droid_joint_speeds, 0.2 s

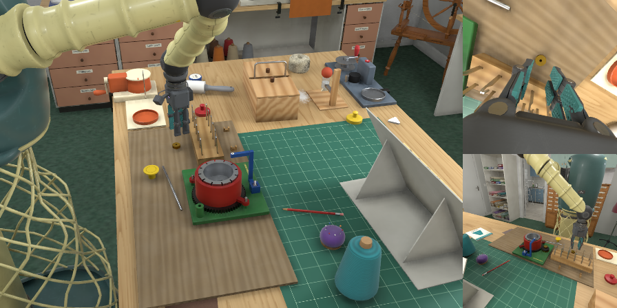R joints 107 19 46 119 -93 -49 91, 560 -3 90, -1 0 -100, -6 100 0, 35. Torso joints 846. Base. Camera 218 -1276 919, 31 75 -58, 92 -38 0

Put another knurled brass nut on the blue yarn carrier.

[-0.16, -0.05, -0.06, -0.08, -0.17, 0.06, 0.09, 0.69, -0.010, 0.000, 0.000, 0.00]
